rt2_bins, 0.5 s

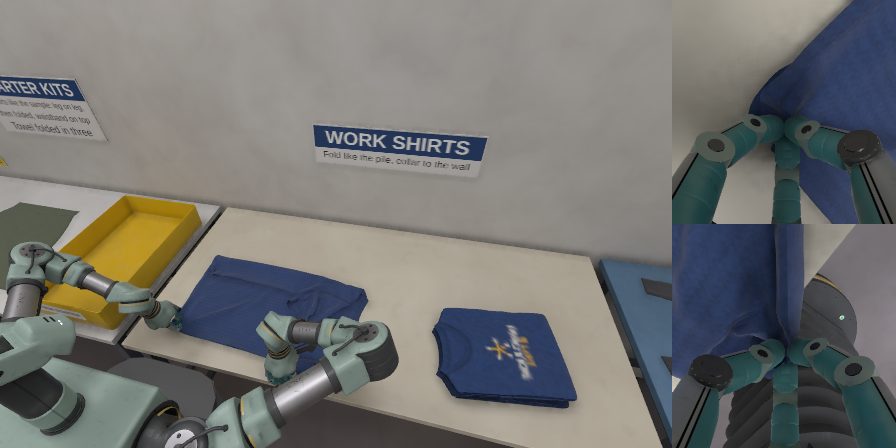R 316 -240 49, -10 0 -100, -99 -13 10, 2, tips 0 -8 148, 8 6 149, -7 5 148. L 419 207 26, 29 0 -96, 95 -12 29, 1, tips 0 9 148, 7 -4 148, -8 -1 147. Base. Camera -67 -540 1045, 72 22 -66, 26 -97 -4

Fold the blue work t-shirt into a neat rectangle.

0 134 116 168 126 140 117 221 128 128 128 128 128 128 128 128 128 134 130 143 126 137 133 226 128 128 128 128 128 128 128 128 128 128 128 128
